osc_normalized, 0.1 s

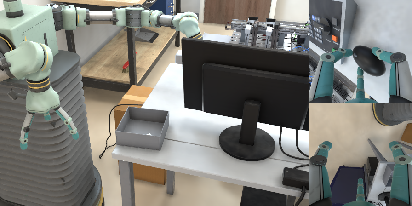R 399 -421 988, 0 1 -100, 42 91 1, 142, tips 0 -82 147, 71 41 147, -71 41 147. L 754 295 879, 50 -12 -86, -62 -74 -26, 58, tips 0 40 147, 26 -15 145, -35 -20 147. Camera 962 -1150 1622, -26 81 -53, 95 31 -1

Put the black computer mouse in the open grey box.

[0.000, 0.000, 0.000, 0.000, 0.000, 0.000, -1.00, 0.000, 0.000, 0.000, 0.000, 0.000, 0.000, 0.000, 0.000, 0.000, -0.029, -0.037, 0.003, 0.000, 0.001, 0.008, 0.40, 0.000, 0.000, 0.000, 0.000, 0.000, 0.000, 0.000, 0.000, 0.000]
